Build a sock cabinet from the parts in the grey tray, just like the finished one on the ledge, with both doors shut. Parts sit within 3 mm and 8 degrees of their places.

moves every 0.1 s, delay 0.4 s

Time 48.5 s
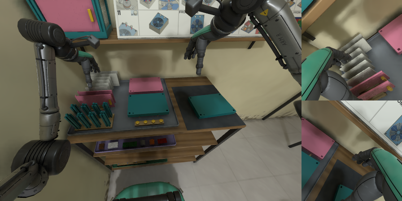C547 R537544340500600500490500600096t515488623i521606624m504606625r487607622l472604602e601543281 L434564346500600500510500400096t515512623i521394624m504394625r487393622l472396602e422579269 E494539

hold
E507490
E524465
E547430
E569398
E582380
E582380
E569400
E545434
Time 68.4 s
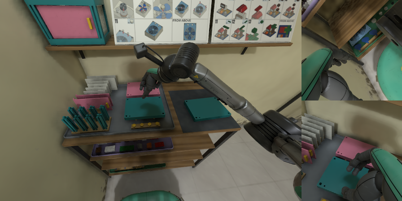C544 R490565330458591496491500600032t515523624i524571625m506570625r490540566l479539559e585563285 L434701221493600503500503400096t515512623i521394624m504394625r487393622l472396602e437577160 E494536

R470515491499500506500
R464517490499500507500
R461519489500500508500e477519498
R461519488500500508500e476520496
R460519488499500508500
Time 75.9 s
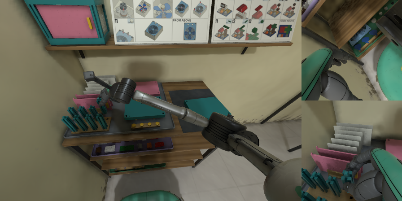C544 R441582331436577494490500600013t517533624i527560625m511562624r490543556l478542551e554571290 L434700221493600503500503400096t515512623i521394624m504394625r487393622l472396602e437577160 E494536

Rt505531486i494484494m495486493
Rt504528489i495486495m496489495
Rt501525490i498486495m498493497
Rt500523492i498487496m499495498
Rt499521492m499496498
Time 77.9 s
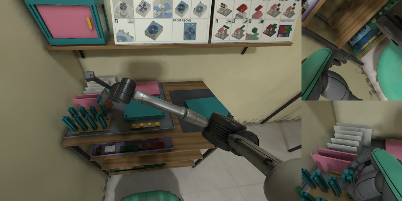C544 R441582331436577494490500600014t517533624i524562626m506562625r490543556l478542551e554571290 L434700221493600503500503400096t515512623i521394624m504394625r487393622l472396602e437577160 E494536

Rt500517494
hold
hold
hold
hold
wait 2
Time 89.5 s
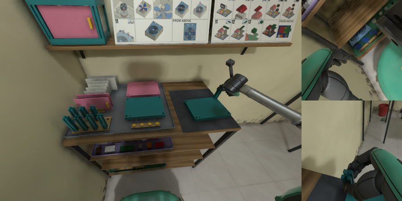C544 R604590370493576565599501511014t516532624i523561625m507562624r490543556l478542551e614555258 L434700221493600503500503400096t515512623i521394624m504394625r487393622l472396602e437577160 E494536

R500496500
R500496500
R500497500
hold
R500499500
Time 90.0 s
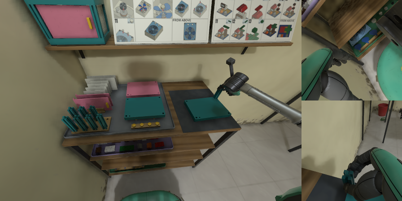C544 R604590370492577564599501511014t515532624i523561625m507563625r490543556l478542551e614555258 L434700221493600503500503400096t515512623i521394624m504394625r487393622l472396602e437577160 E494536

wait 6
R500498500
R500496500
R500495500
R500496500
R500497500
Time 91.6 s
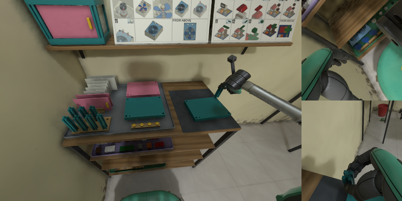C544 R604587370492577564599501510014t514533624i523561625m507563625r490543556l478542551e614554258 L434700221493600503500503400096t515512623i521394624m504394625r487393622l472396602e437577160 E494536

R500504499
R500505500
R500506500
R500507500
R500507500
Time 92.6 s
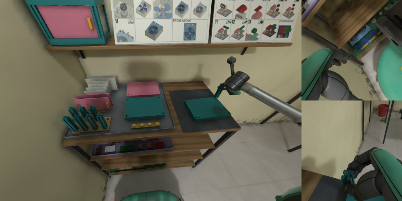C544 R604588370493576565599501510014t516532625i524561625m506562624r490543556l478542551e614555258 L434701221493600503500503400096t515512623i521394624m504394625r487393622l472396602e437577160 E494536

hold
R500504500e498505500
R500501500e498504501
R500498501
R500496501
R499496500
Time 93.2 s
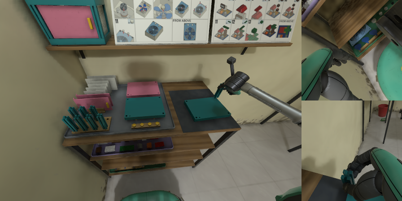C544 R604588370493576564599501510015t516532625i524561625m507562625r490543556l478542551e614555258 L434701221493600503500503400096t515512623i521394624m504394625r487393622l472396602e437577160 E494536

hold
hold
hold
hold
Rm499493497
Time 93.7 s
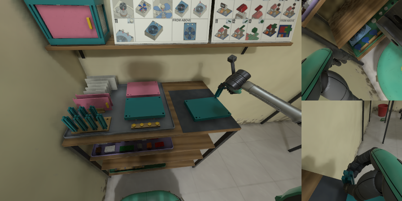C544 R604587370493577564599501510015t515532624i523561625m507563625r490543556l478542551e614555258 L434700221493600503500503400096t515512623i521394624m504394625r487393622l472396602e437577160 E494536

R500500500500501501500
R501500500499501502500
R501500500499501502500
R501500500499501502500
R500500501500501502500
R500501501
R500502500
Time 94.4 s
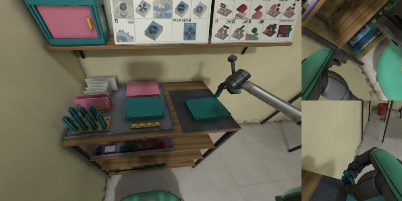C544 R604587370492577563600503509015t515532624i523561625m506563625r490543556l478542551e614555258 L434700221493600503500503400096t515512623i521394624m504394625r487393622l472396602e437577160 E494536

R500503499
R500503499
R500503500
R500503500
R500503500
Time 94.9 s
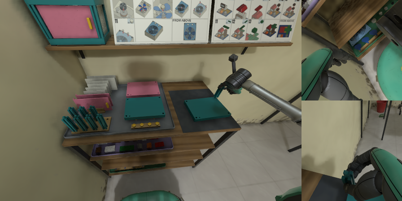C544 R604588370491577563600505508015t515532624i523561625m506563625r490543556l478542551e614556258 L434700221493600503500503400096t515512623i521394624m504394625r487393622l472396602e437577160 E494536

R500503500
R500503500
R500503499
R500502499
hold
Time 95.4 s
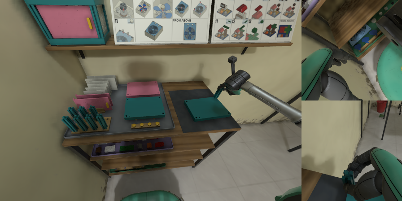C544 R604589370491577563600505509015t515532624i523561625m506563625r490543556l478542551e613556258 L434700221493600503500503400096t515512623i521394624m504394625r487393622l472396602e437577160 E494536

R500501500
hold
hold
R500502500t503525491i498486495m499490496l501499501
R500505500t504530488i498484493m499487494
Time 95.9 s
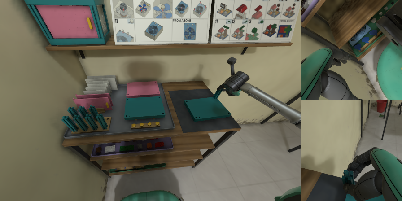C544 R604590370491577564600505509015t515532624i523561625m506563625r490543556l478542551e613556258 L434701221493600503500503400096t515512623i521394624m504394625r487393622l472396602e437577160 E494536

R500508500
R500510500
R500512500m500488495
R500513501
R500515501498500501500
R500515501
R500516501t502532486i496486495l500501500
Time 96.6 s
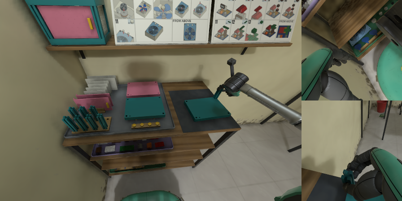C544 R604591371491576565600504509014t517532625i525560625m506562624r490543556l478541551e614557258 L434701221494600503500503400096t515512623i521394624m504394625r487393622l472396602e437577161 E494536

R500517501
hold
R500517501
R500517501
R500518501
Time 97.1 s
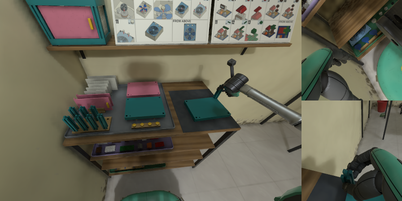C544 R605591371491575565600505509013t518533624i524561625m506562624r490543556l478542551e614557258 L434701221494600503500503400096t515512623i521394624m504394625r487393622l472396602e437577161 E494536

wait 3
R501507502498500500500t499527489i498486495m500489496
R500510502497500501500t499524491i498487496m500490497
R500510502t499523492i499488497m499491497
R500507501t499521492i499489496m499492497
R500504501t499520493i498489497
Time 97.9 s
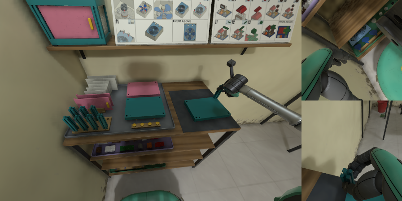C544 R604592371491576565600504509014t519533624i523562625m506562624r490543556l478542551e614557258 L434701221494600503500503400096t515512623i521394624m504394625r487393622l472396602e437577161 E494536

R500502502m500493497
Rt499519494i498490497
hold
Rm499493498
hold
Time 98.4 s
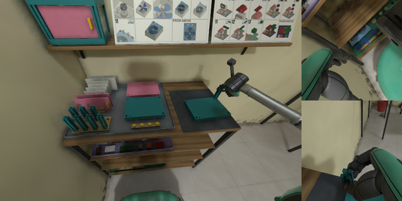C544 R604591370490577564599505509014t518533624i523562626m507563624r490543556l478542551e614556258 L434700221493600503500503400096t515512623i521394624m504394625r487393622l472396602e437577160 E494536

hold
Rt499519494
hold
hold
R500501501
R500499501
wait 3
Rt501518494
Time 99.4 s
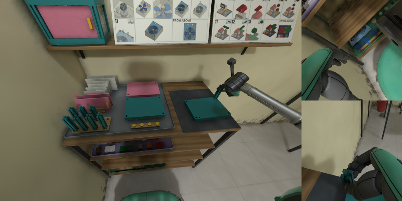C544 R604591370490577563599505509015t517533625i523562626m506563625r490543556l478542551e613556258 L434700221493600503500503400096t515512623i521394624m504394625r487393622l472396602e437577160 E494536

hold
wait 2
R500499500
hold
hold
R500499500
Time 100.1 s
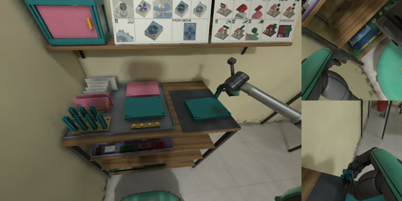C544 R604591370490577563599506509015t517533625i523562626m506563625r490543556l478542551e613556258 L434700221493600503500503400096t515512623i521394624m504394625r487393622l472396602e437577160 E494536

hold
Rt502519494
hold
hold
hold
R500499500
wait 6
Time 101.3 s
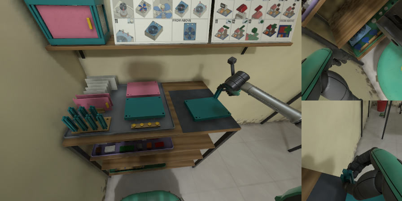C544 R604590370490577563599506509015t518533625i523562626m506563625r490543556l478542551e613556258 L434700221493600503500503400096t515512623i521394624m504394625r487393622l472396602e437577160 E494536

hold
hold
R500498500
hold
R500498500
Rt503518494
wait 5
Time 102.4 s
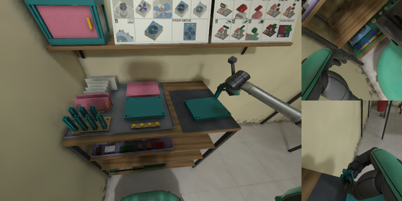C544 R604590370490577563599506509015t518533625i523562626m506563625r490543556l478542551e613556258 L434700221493600503500503400096t515512623i521394624m504394625r487393622l472396602e437577160 E494536

R499501499
R499502499
R499503499
R499503500
R499504500
hold
R500502500
R500502500
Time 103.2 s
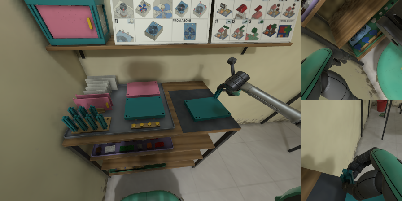C544 R604591370490577563599505509015t519533625i523562626m506563625r490543556l478542551e613556258 L434700221493600503500503400096t515512623i521394624m504394625r487393622l472396602e437577160 E494536

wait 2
Rt501514496i499492498m500494498
R500501501t500505499i500497499m500498499
Rt500499500i500501500m500501500
Rt500499500i500501500
R499501500t500498500i499502500m500502500
Rt500498500i500502500m500502500
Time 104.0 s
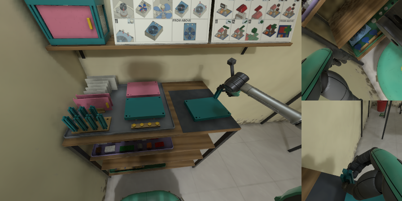C544 R604591370490577563599505509015t519532625i524562626m506563625r490543556l478542551e614556258 L434701221493600503500503400096t515512623i521394624m504394625r487393622l472396602e437577160 E494536

R500499500t499494500i500505500m500506500r500499501l500499501
Rt498491499i500508499m500509500r500499502l500500503
Rt497493499m500506500r500498506l500499504
Ri500504500m500502500r500499504l501498506
Rr500499507l501497504
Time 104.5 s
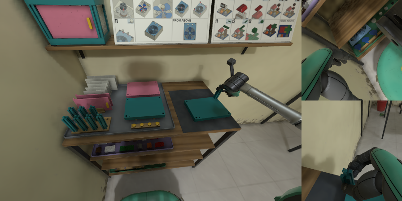C544 R604592370490577563599506509023t519528625i524566626m506567625r490543556l478542551e613556258 L434700221493600503500503400096t515512623i521394624m504394625r487393622l472396602e437577160 E494536

R500499500t499500500l500499502
Rr500499503l500500502
R500499500r500500502l501500502
Rr500500501l501500501
Rl501500501
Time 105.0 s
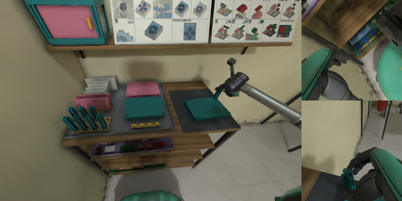C544 R604591370490577563599506509036t516521624i524573626m506572625r490541563l478539558e613556258 L434700221493600503500503400096t515512623i521394624m504394625r487393622l472396602e437577160 E494536

R500499499
R501497497
R501493495
R501490492
R499487489
R496484487
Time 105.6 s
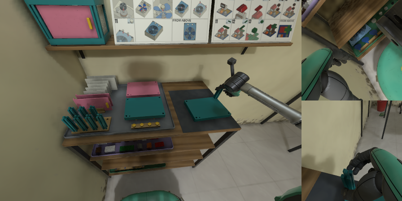C544 R604591369490577563599505509036t515521624i524572626m506572625r490540566l479539560e614556257 L434700221493600503500503400096t515512623i521394624m504394625r487393622l472396602e437577160 E494536

R487481484
R476479479
R473480480
R478484484
R487490491
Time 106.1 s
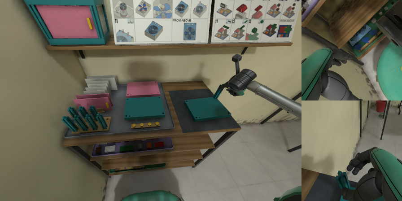C544 R601582363490577563599505509036t515521624i524572626m506572625r490540566l479539560e617551254 L434700221493600503500503400096t515512623i521394624m504394625r487393622l472396602e436577160 E494536

R494496497500500500500
hold
hold
hold
R494498497500498500500t500502500i500498500
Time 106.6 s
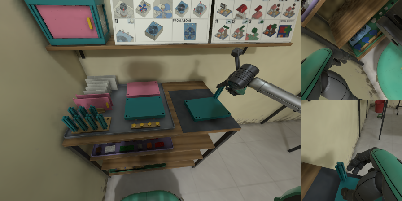C544 R593577357491577563600505508036t515521624i524572626m506572625r490540566l479539560e618549253 L434700221493600503500503400096t515512623i521394624m504394625r487393622l472396602e437577160 E494536

R486496495500496499500t500507499i500495499m500497499r500500499l500500499
R473493491500492499500t500502500i500498500m500499500r501500500l500499500
R462490488501489499500t500507499i500496499m500496499r500500499l500500499
R456488486501487498500t500498500i500501500m500499500r500500501l500500501
R453487486501486498500
R452487486500486498500m500501501
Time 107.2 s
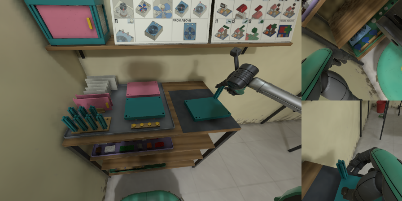C544 R587575355487577563599504514029t515526624i524569625m506570625r490540566l479539559e618549253 L434700221493600503500503400096t515512623i521394624m504394625r487393622l472396602e436577160 E494536

R452489486500486498500
R452492487500485499500r500500499
R451496487500483500500l500500499
R451499488500482500500
R451500489500482500500
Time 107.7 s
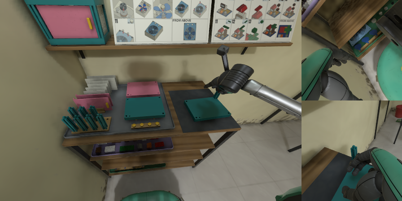C544 R563569348476577559593500537031t515524624i524570625m506570625r490540567l479539560e615552258 L434700221493600503500503400096t515512623i521394624m504394625r487393622l472396602e437577160 E494536

R451501490500481500500
R450502490500481501500
R450502490500481501500
R450501490500481500500e481515514
R451501490500481500500e480514514
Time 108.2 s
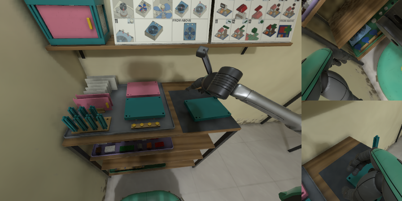C544 R539568342461577550579500561031t515524624i524570625m506570625r490540566l478539559e609558264 L434700221493600503500503400096t515512623i521394624m504394625r487393622l472396602e437577160 E494536

R451502490500481501500e480512515
R451503491500481501500e479510516
R450503491500482500500e477509516
R450505489500483500500e475509514
R451507488500483501500e475509513
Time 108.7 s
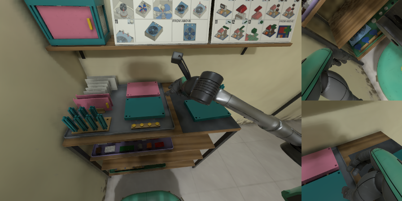C544 R513570336446577534554500584031t515524624i524570625m506570625r490540566l478539559e599565272 L434701221493600503500503400096t515512623i521394624m504394625r487393622l472396602e437577160 E494536

R452509486500484501500e475510512
R452509485500485501500e473509511
R452510485500486500500
R452510485500486500500
R453510485501486500500
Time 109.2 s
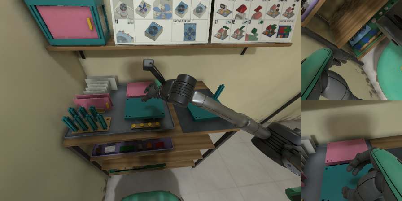C544 R484573329438577514523500597031t515524624i524570625m506570625r490540566l478539559e586570280 L434700221493600503500503400096t515512623i521394624m504394625r487393622l472396602e437577160 E494536

R456510486500486501500
R461513489500489501500
R468516493500493501500
R475519495500497500500
R481520497500499500500e484510496
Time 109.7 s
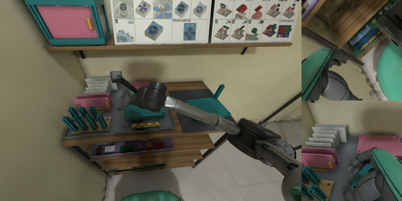C544 R462578322436577500500500600031t515524624i524570625m506570625r490540566l478539559e571572286 L434701221493600503500503400096t515512623i521394624m504394625r487393622l472396602e437577160 E494536

R484519499
R487518499
R488514499
R490512499
R492509499
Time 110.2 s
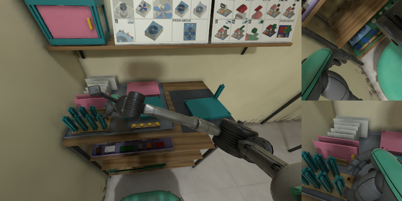C544 R447586318436577493490500600031t515524624i524570625m506570625r490540566l478539559e561576285 L434701221493600503500503400096t515512623i521394624m504394625r487393622l472396602e437577160 E494536

R495506499
R498503500
hold
hold
R501499500
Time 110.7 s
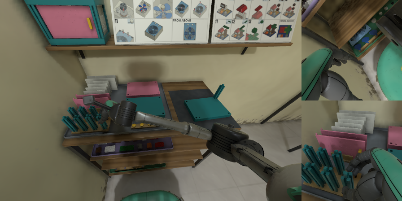C544 R442593318436577494490500600031t515524624i524570625m506570625r490540566l478539559e558578284 L434701221493600503500503400096t515512623i521394624m504394625r487393622l472396602e437577160 E494536

Rt500501500i500498500m500497500
Rt500504500i500496500m500495500
R500499500i500496500m500495500
Ri500496500m500495500
R500499500t500503500i500496500m500495500
Ri500496500m500495500
Rt500503500i500496500m500495500
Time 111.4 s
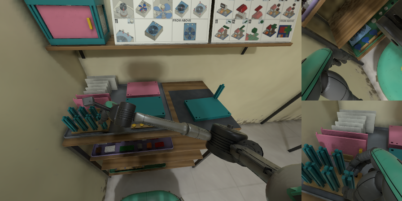C544 R442593318436577494490500600026t515526624i524567625m506566625r490540566l478539559e558578284 L434701221493600503500503400096t515512623i521394624m504394625r487393622l472396602e437577160 E494536

Rt500498500i500496500m500500499
Ri500495500m500500499
Ri500495500
Rt500508499i500499499m500496499
Rt501515497i499498498m500493498r500500497l501500498
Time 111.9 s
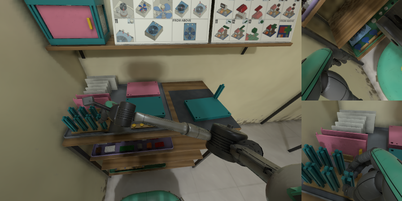C544 R442593318436577494490500600018t515528624i524561625m506561626r490540566l478539559e558578284 L434701221493600503500503400096t515512623i521394624m504394625r487393622l472396602e437577160 E494536

Rt502520495i498495498m499492497
Rt501517495i498493498m499492497r500500497l501501497
Ri499491497m499490496r500500497
Rl500500498
R500498500r500500497l500500498
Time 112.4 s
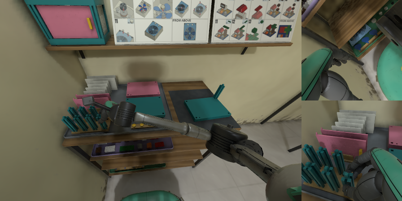C544 R442593318436577494490500600016t515529624i524560625m507560625r490540564l479539558e558578284 L434701221493600503500503400096t515512623i521394624m504394625r487393622l472396602e437577160 E494536

R500496500
R500493500i498493498r500501497l500501498
R501490500
R504485500r500501498l500501498
R508481501
R515478502500502500500
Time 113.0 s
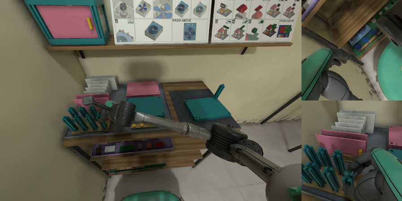C544 R442592318436577494490500600015t515530624i524559625m506559625r490540559l479540554e557577285 L434701221493600503500503400096t515512623i521394624m504394625r487393622l472396602e437577160 E494536

R522478505500504500500r499501499l500501499
R531481508500508500500
R539486511500512500500e523500495
R545490513500516500500r500501499
R547492515500517500500
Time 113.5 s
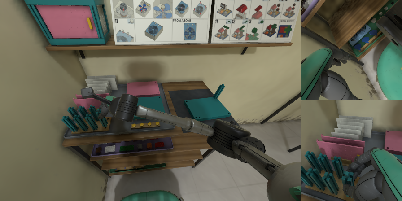C544 R448582319436576496493500600015t515530624i523559625m506559625r490541557l478541552e561574287 L434701221493600503500503400096t515512623i521394624m504394625r487393622l472396602e437577160 E494536

R547492515500517500500
R547492515500517500500
R547492516499518499500
R547493516499518499500e525487496
R546494517500518500500e526483497
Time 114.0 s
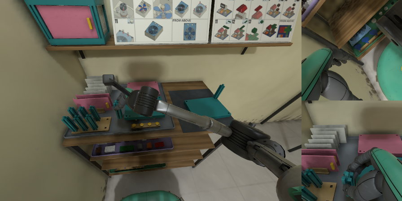C544 R468577325436576511516500599015t515530624i523559625m506559625r490543556l478542551e574573283 L434701221493600503500503400096t515512623i521394624m504394625r487393622l472396602e437577160 E494536

R545496517500518500500e527479498
R543499516500518499500e523480498
R541502516500518499500e520479499
R539504517500519500500e518478499
R539504518500519500500e515481499
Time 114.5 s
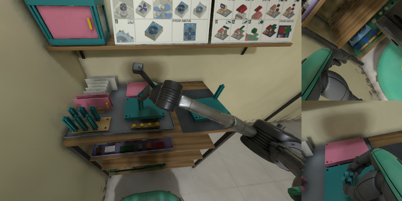C544 R492574334442576530546500589015t515530624i523559625m506559625r490543556l478542551e588567281 L434701221493600503500503400096t515512623i521394624m504394625r487393622l472396602e437577160 E494536

R539503518500519499500e512482498
R539505517499518499500e510485498
R538504517500518500500e510483499
R538506517500518500500e509483500
R539505518500519500500e506484500
